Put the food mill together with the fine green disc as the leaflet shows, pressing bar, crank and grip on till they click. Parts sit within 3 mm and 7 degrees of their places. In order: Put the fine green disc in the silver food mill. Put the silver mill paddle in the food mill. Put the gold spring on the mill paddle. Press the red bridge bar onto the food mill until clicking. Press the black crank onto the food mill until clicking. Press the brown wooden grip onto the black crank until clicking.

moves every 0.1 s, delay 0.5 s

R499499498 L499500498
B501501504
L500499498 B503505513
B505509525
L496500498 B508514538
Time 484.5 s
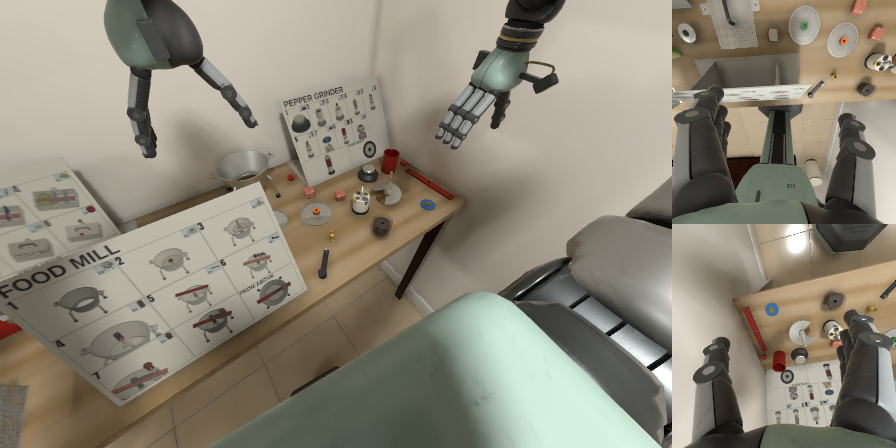C550 R577563369500600500410500455126t500425645i523574647m500574647r477574647e598490298 L447543334500600500590500544126t500576645i523426647m500426647r477426647e436482258

B510518549
B512522558
B513524566
B514526572
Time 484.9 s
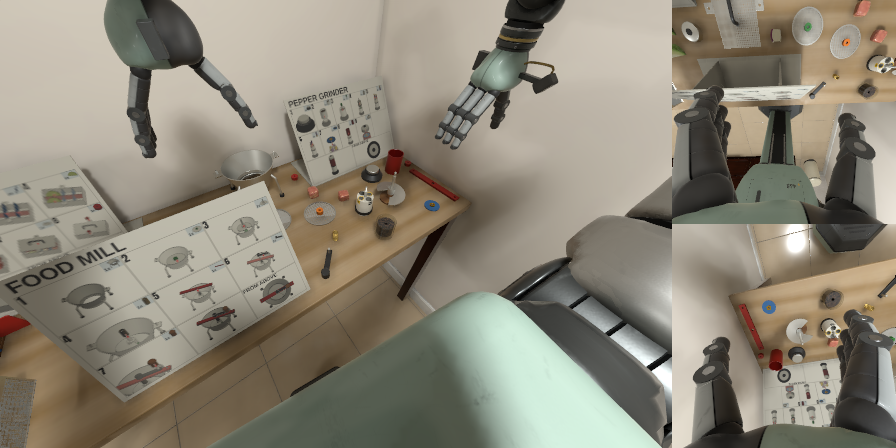C550 R576563369499600500410499455126t500425645i523574647m500574647r477574647e598490297 L447543334500600500590500544126t500576645i523426647m500426647r477426647e436482259

B515528575
B515528576
B515528576
R499498498 B514526571
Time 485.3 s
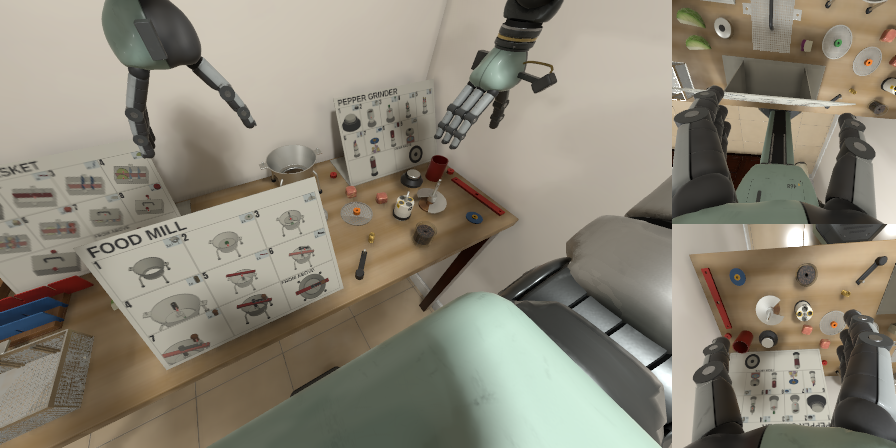C550 R576563369500600500410500455126t500425645i523574647m500574647r477574647e601490295 L447543334500600500590500545126t500576645i523426647m500426647r477426647e439482259

B513524566
B512521559
B510518549
B508514538
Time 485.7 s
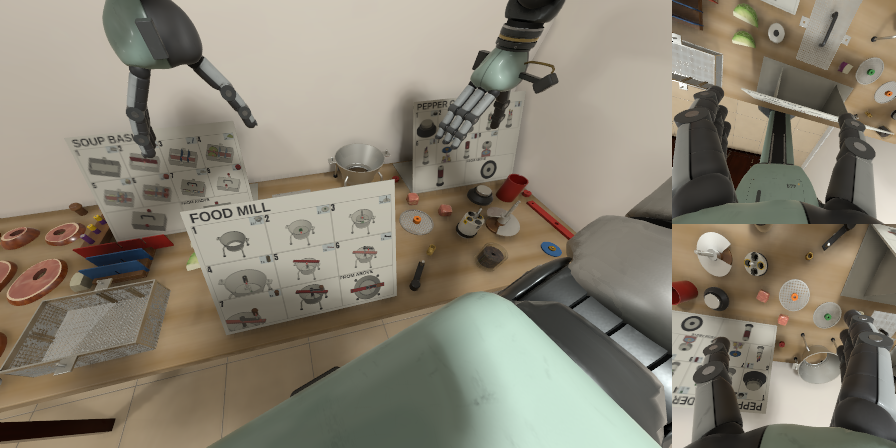C550 R577563369500600499410500455126t500425645i523574647m500574647r477574647e602490294 L447543334500600500590500544126t500576645i523426647m500426647r477426647e439481259

B505509526
B502504513
hold
hold
